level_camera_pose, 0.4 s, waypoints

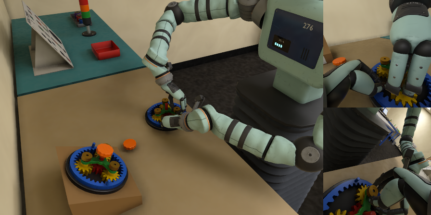R 56 569 754, 0 100 2, 74 2 -68, 17, tips 9 24 104, 18 54 104, 3 53 104. L 25 607 722, -7 73 68, 100 1 9, 0, tips 18 -33 104, 15 -42 103, 6 -37 56. Base. Camera 620, 0 60 80, 100 0 0
R514642439500600502574502432017t500500500i500500500m500500500 L506652430493573568600501509000t500500500i500500500m500500500 B500500500

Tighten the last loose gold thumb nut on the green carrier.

R514642439500600501504501400002t507512497i500494498 L506654431494573568600500509000t495496499i499500500m500501499
